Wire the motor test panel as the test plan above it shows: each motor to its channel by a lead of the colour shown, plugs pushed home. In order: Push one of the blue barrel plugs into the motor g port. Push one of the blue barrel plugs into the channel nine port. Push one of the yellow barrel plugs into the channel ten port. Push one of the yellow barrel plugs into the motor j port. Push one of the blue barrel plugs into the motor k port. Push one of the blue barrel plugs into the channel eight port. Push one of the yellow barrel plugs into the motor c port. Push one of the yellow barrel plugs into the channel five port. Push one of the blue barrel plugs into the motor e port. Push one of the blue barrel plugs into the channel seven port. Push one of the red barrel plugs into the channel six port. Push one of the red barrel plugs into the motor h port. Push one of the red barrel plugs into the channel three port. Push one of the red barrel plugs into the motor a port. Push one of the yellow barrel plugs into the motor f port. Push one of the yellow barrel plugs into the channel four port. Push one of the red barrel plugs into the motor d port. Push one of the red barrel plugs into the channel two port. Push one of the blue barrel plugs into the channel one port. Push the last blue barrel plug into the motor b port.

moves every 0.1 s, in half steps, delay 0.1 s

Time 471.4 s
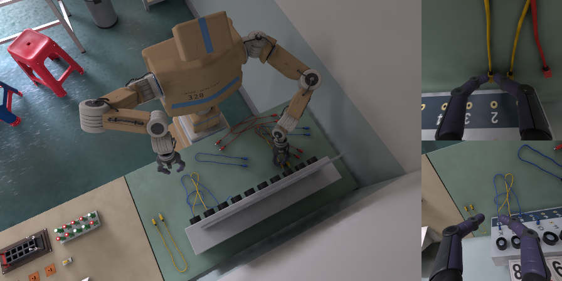C570 R464765313504598480598500521025t500479646i500521646e409688342 L598831340520587454592500540005t500510645i500488646e612743412

L496480501
L498466501
L498450501
L499444502
L499450502
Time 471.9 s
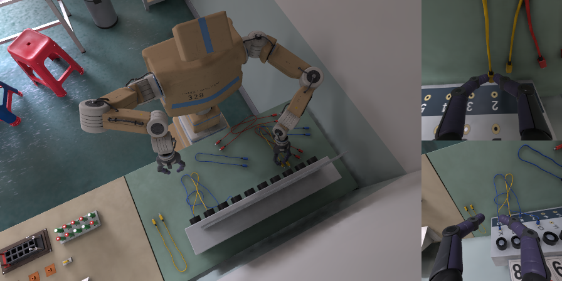C570 R464765313504598480598500521025t500479646i500521646e409688342 L597823340520587454592500540005t500510645i500488646e613740412

L501464502e497472497
L501480502e499482496
hold
L499496502
hold
hold
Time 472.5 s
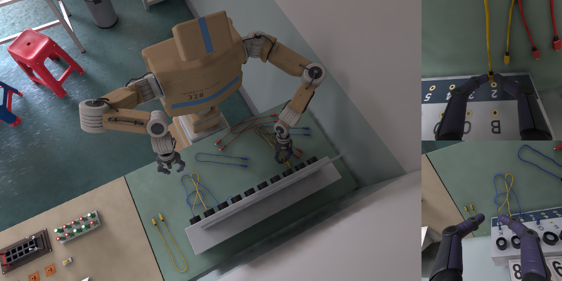C570 R464765313504598480598500521025t500479646i500521646e409687342 L597817340520587454592500540005t500510645i500488646e613735412

Lt500491497i500518492
Lt500480489i500520487
hold
Lt500480489
Lt500483491
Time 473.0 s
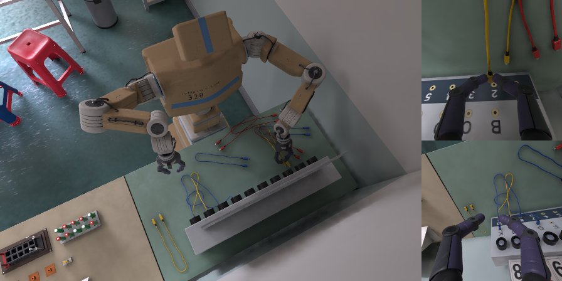C570 R464765313504598480598500521025t500479646i500521646e409687342 L597817340520587454592500540006t500508644i500486645e613734412

Li500523487
hold
hold
hold
L499476504
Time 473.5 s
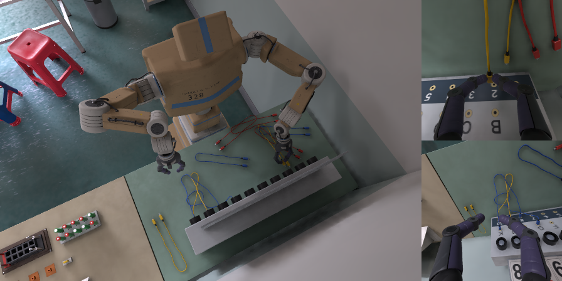C570 R464765313504598480598500521025t500479646i500521646e409687342 L597817340520587454592500540006t500508644i500485644e613734412

L495452506
L487428504
L473418500500498500500
L444440487500496500500
L423472472502496499500e439472439
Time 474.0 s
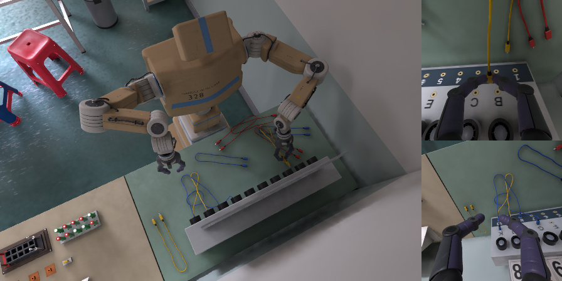C570 R464765313504598480598500521025t500479646i500521646e409687342 L593802340520586454591501541006t500508644i500485644e612727412

L447500453502496499500e439488441
L487514441e457508458
L510518449e477518478
L517516464
L512508484
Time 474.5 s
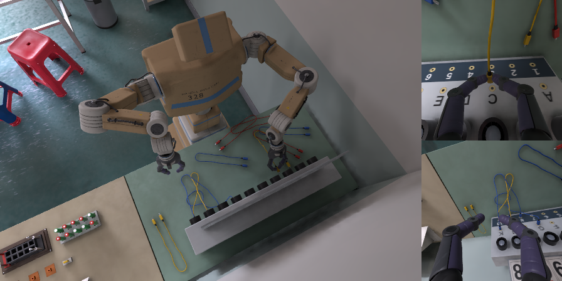C570 R463765313504598480598500521025t500479646i500521646e409688342 L586804327521587456590500543006t500508644i500485644e600725400

L505502496
hold
hold
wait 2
L508494491498498499500
L515492479498496499500
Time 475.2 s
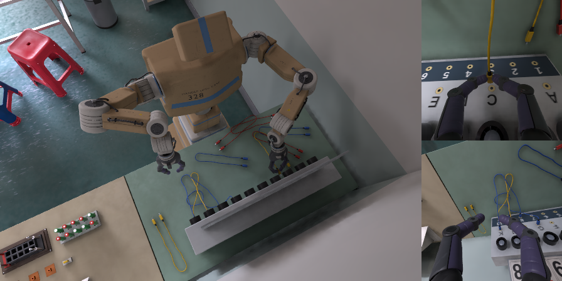C570 R463765313504598480598500521025t500479646i500521646e409687342 L587805325521587455590500543006t500508644i500485644e600727399

L516494477
L513496480
L510496483
L508498485
L510498483
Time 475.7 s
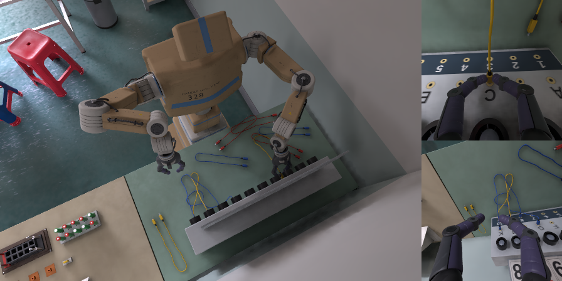C570 R463765313504598480598500521025t500479646i500521646e409687342 L590804320522587455590500544006t500508644i500485644e597727397

L510500483
L509500487
hold
L505498496
L504498499
